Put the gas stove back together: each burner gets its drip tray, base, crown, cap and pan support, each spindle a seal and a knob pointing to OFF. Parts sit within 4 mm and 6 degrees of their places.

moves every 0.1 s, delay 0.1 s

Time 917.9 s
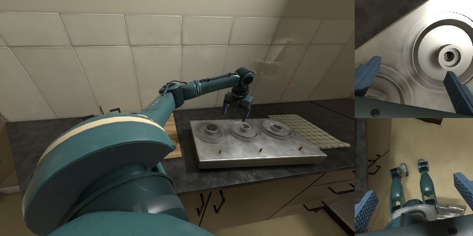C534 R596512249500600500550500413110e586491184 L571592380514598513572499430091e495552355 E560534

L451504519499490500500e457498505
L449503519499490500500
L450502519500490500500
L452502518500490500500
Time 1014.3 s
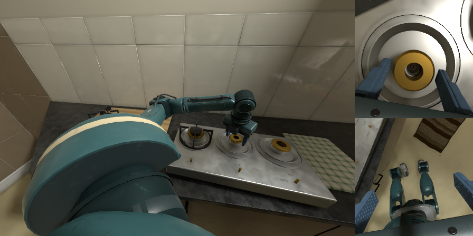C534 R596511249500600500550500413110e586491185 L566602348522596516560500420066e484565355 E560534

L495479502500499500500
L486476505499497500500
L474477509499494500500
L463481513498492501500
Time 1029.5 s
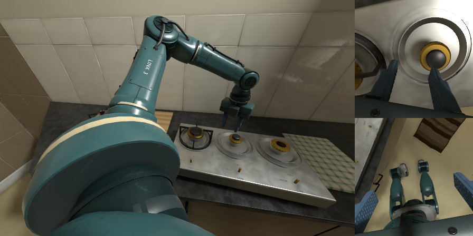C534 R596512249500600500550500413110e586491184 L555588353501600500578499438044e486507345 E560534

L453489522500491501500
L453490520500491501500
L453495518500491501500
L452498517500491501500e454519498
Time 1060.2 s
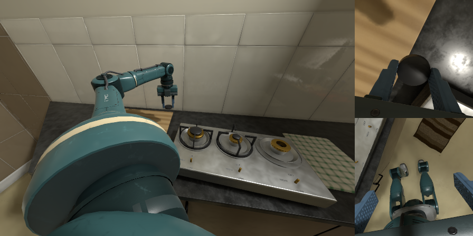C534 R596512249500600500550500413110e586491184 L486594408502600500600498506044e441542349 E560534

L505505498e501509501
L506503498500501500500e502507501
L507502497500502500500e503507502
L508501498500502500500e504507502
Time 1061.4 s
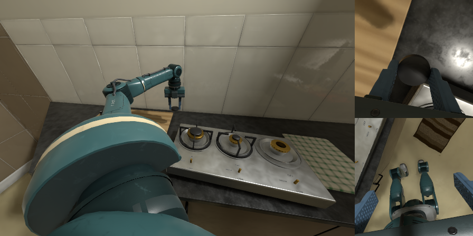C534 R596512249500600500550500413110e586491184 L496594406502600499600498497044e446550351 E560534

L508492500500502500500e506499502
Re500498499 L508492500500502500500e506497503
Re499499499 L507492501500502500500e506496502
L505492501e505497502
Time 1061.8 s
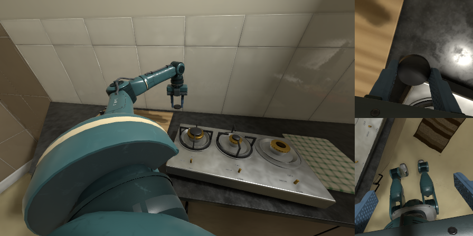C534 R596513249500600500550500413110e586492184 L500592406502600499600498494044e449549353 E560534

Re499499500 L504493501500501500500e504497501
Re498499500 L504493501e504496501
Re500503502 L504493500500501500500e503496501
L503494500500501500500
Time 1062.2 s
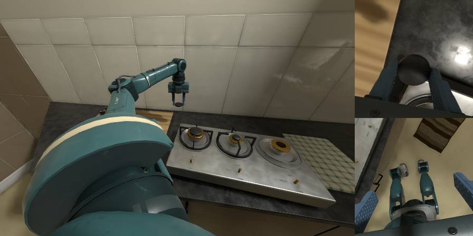C534 R596512249500600500550500413110e586491184 L502588406502600499600498493044e451547353 E560534

L502495501
L501496501
L501497500
L501498500500501500500
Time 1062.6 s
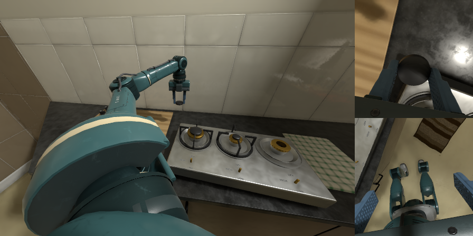C534 R596512250500600500550500413110e586491184 L502586407502600499600498492044e452546354 E560534

hold
L500499500
hold
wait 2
L506499497500501500500
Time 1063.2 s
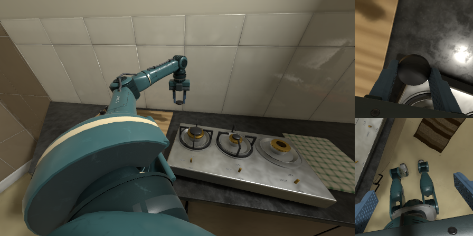C534 R596512249500600500550500413110e586491184 L502585407502600499600498491044e453546354 E560534

L513499494500502500500
L524499489500504500500
L534499484500506500500e514495503
L539499481500507500500
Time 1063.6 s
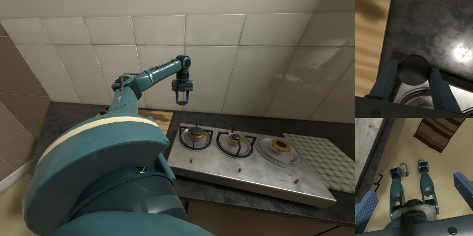C534 R596512249500600500550500413110e586491184 L508585404502600499599498488044e455546355 E560534

L540500479500507500500
L540501479500507500500
L541501479500508499500
L542500479500508499500
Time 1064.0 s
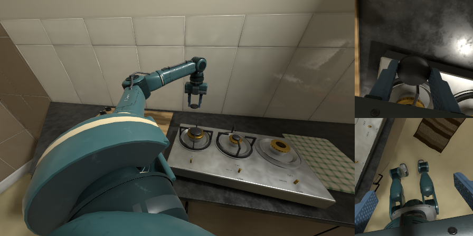C534 R596513249500600500550500413110e586492184 L525586395501600499597499478044e464545356 E560534

L541500480500507500500
L540501480500507500500e530495501
L540503480500508500500
L539501479500508500500
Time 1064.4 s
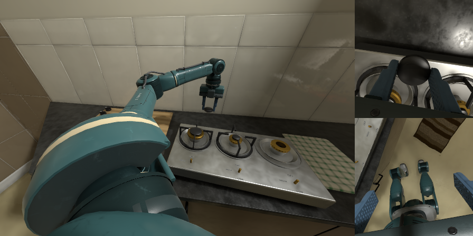C534 R596512249500600500550500413110e586492184 L543586386501600499594498466044e476544357 E560534

L538501477500507500500
L538500476500507499500
L538500476500508499500
L537500475500508500500
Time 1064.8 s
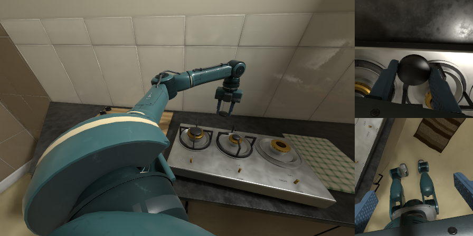C534 R596512249500600500550500413110e586491184 L560587377501600499590498456044e490543356 E560534

L536500474500507500500e532495491
L536499473500507500500
L536498472500508499500
L536500471500508499500
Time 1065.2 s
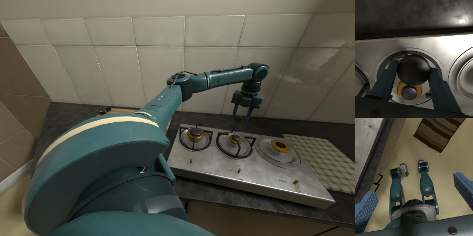C534 R596513249500600500550500413110e586492184 L576587365501600498584498446044e504543352 E560534

L535501471500507500500
L535499470500507500500
L534497470500508500500
L530499472501507500500
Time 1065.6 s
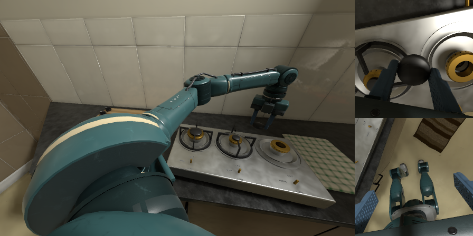C534 R596513249500600500550500413110e586492184 L592587353501600498577498437044e519543344 E560534

L526503475501505499500e523497480
L522509481500503499500
L520512486
L517513489500501500500
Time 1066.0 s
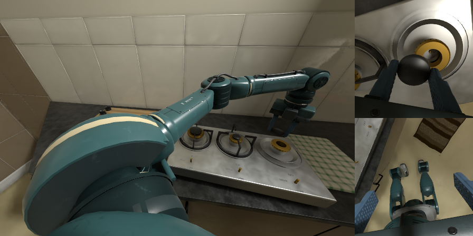C534 R596512250500600500550500413110e586491185 L604587342501600499572498431044e530541335 E560534

L513513491500501500500
L508512494
L503510497
L501507500
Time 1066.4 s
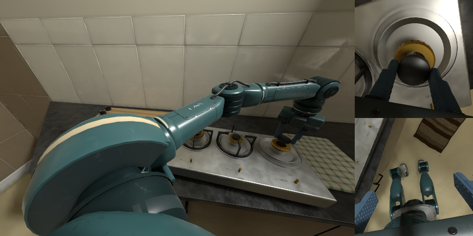C534 R596512250500600500550500413110e586491184 L610593338501600498571498430044e536544329 E560534

L500506500
L500504499
L500502500
hold
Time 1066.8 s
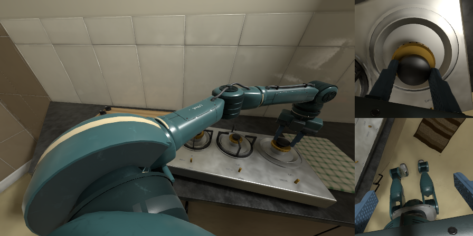C534 R596512249500600500550500413110e586491184 L610596338501600498571498430044e536545329 E560534

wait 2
L500500500
L500501501
L499502501
L499502501
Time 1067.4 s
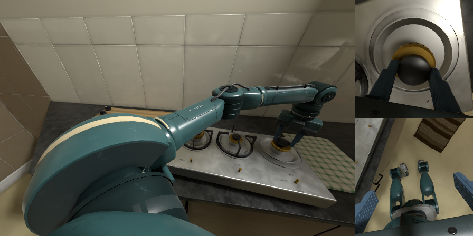C534 R596512249500600500550500413110e586491184 L610596338501600498571498430044e536545329 E560534

L500502501
L500502500
L500502499
L500502500
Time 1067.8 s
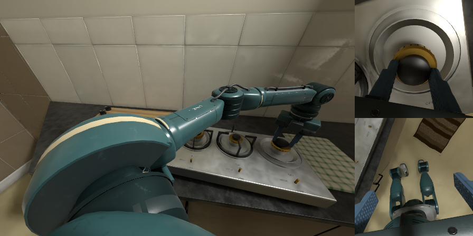C534 R596512249500600500550500413110e586491184 L610597338501600498571498430044e536546329 E560534

L500502501
L501503500
L500503500
L500503500
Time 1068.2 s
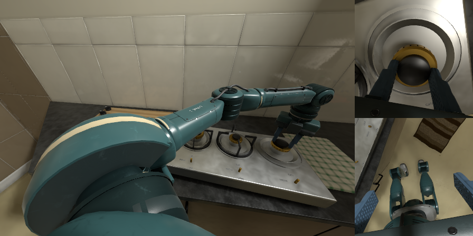C534 R596512249500600500550500413110e586491184 L610598338501600498571498430044e536547329 E560534

hold
L500500500
hold
hold
hold
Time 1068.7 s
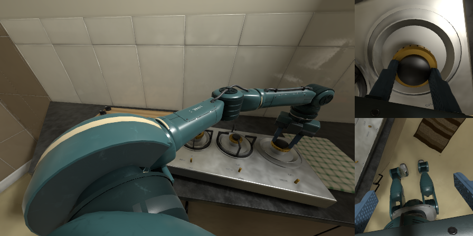C534 R596512249500600500550500413110e586491184 L610599338501600498571498430044e536547329 E560534

hold
hold
L500500500500500500514
L500500500500500500511
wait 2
L500499500
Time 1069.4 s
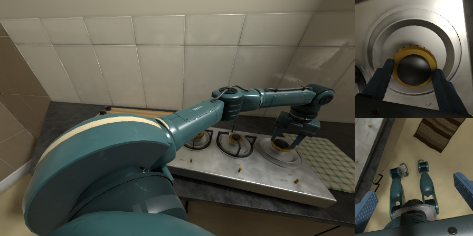C534 R596512249500600500550500413110e586491184 L610599338501600498571498430055e536547329 E560534

L500495500
L499489500
L495483503
L487481508500498500500
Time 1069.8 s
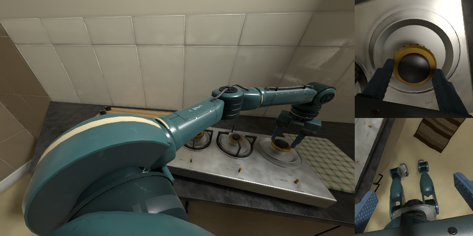C534 R596512249500600500550500413110e586491184 L610596338501600498571498430055e536546329 E560534

L474485516500496500500
L463489522500495500500
L458492526500495500500
L457493527500494500500e459497529
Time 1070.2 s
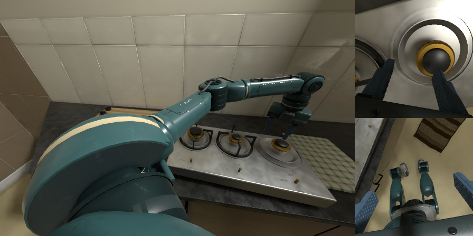C534 R596512249500600500550500413110e586491184 L599590344501600499575498433055e526543340 E560534

L457494527500494501500e459496524
L456494526499493501500
L454496525499493500500
L452498525500493500500
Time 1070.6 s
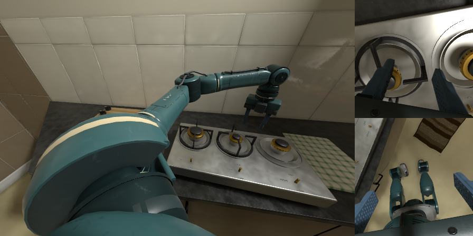C534 R596511249500600500550500413110e586491185 L581586356501600499580498441055e507542351 E560534

L453499524500492501500
L454500523500492501500
L455501523500492501500
L454502523500491500500e457500503
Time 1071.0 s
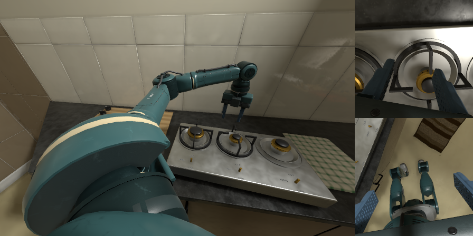C534 R596511249500600500550500413110e586491185 L560586366502600499587498450055e487544357 E560534

L455502523500491500500e459499501
L455501524500492500500
L455501524500492501500
L454502522500492501500
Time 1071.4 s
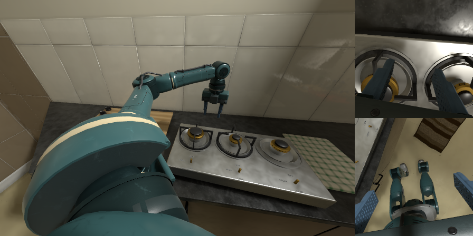C534 R596512249500600500550500413110e586492184 L540588377502600500592498462055e469545357 E560534

L452503518500492500500
L450505514500492500500
L448505511500493501500
L447506509500493501500
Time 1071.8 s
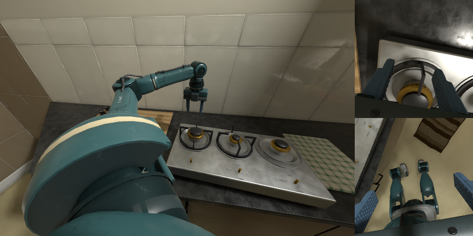C534 R596512249500600500550500413110e586492184 L519589385502600500596498474055e452547354 E560534

L449506508500492500500
L457505506500493500500e471505484
L476503503
hold
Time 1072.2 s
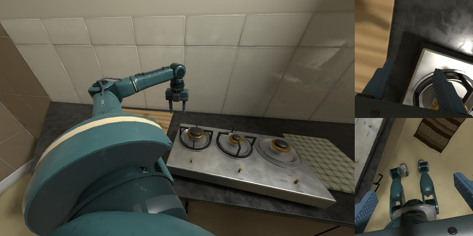C534 R596512250500600500550500413110e586491184 L498591388502600500599498484055e437547347 E560534

L501500500
hold
L493501501499499500492
L473502504499496500500
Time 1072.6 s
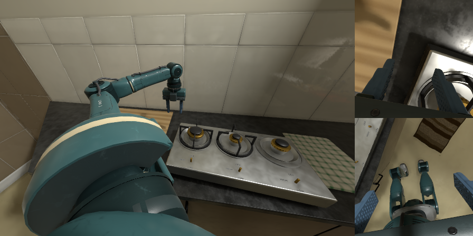C534 R596511249500600500550500413110e586491185 L496590388501600500599499485055e435547346 E560534

L455503506500493500492
Re501500500 L446503506501492500500e471504478
L445503506500493500492e473506478
L448504506500493500500
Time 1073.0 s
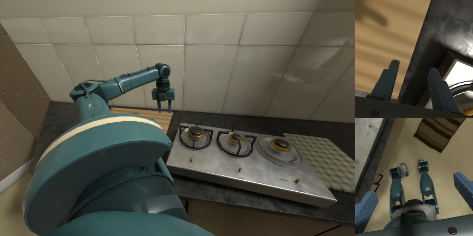C534 R596511250500600500550500413110e586491185 L479592390501600500600499494042e426548339 E560534

L451505506500493501492
L457505503500495500500
L462506499500496500494
L464506496500496501500e487503482
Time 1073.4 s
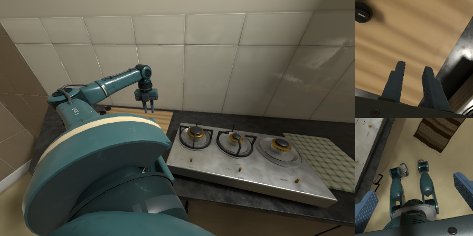C534 R596511249500600500550500413110e586491185 L458593392502600500600498503026e417548331 E560534

L465506495500495501500e487505482
L465505496500495500500
L465505496500496500500
L466505496500496500500
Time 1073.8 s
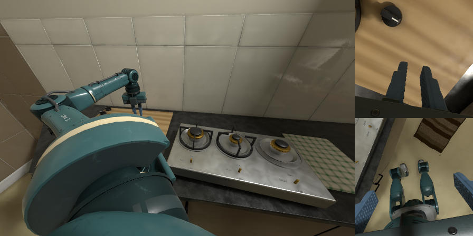C534 R596512250500600500550500413110e586492184 L442597391501600500600499510020e412551323 E560534

L466505496500496500500
L465505495500496501500
L465504494500496501500
L464505494500496500500e493504486
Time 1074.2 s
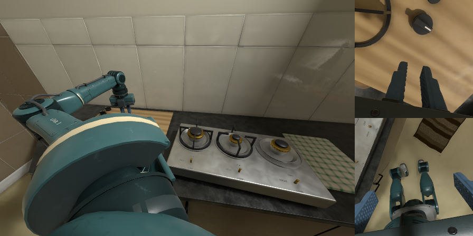C534 R596512249500600500550500413110e586492184 L429599389502600500599498515020e408551317 E560534

Re499501501 L464506494500496500500
L464506496500496500500
L465505497501496500500
L464506495501496501500e497505493
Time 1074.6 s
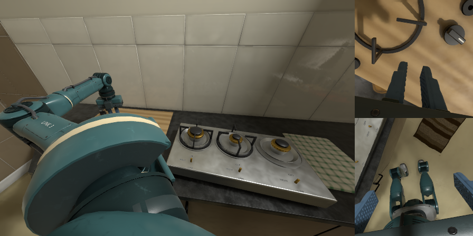C534 R596511250500600500550500413110e586491185 L412601386502600500598499522020e406550312 E560534

L467506495500496501500
L475508496500497500500
L483510497500498500500
L492510499
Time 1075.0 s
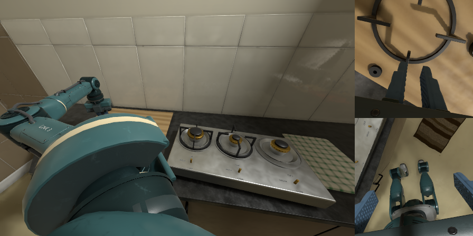C534 R596512249500600500550500413110e586492184 L398605384501600501596499527020e405553310 E560534

L498508500
L501505500
L501503500
hold
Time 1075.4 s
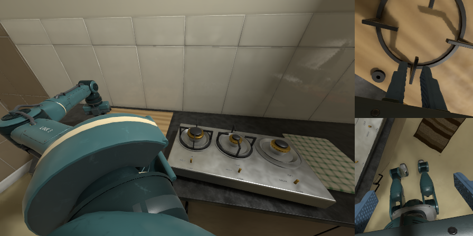C534 R596512249500600500550500413110e586492184 L396608384501600501596499528020e405554310 E560534

hold
hold
L500501501
L500502501
L500504500
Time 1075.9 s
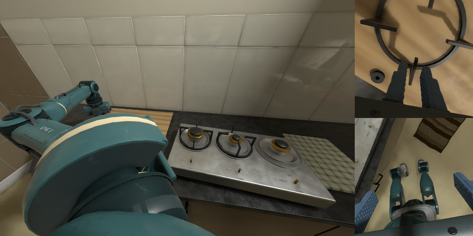C534 R596512249500600500550500413110e586492184 L396609384501600501596499528020e405554310 E560534

L500505500
L500506501
L501506501
L501506500
